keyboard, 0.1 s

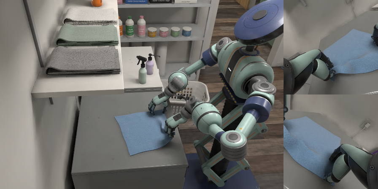R 125 1019 1111, 0 100 0, -98 0 -20, 47, tips 15 15 124, 21 78 126, 4 77 125, -13 79 122. L 177 978 911, -4 100 -1, 95 4 32, 0, tips 22 -42 123, 24 -58 126, 5 -49 124, -12 -48 122. Camera 1036, 1 62 78, 100 -2 0

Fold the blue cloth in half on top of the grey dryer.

R> x3 thumb 0 3 0 index 0 -4 0 middle 0 -3 0 ring 0 -3 0
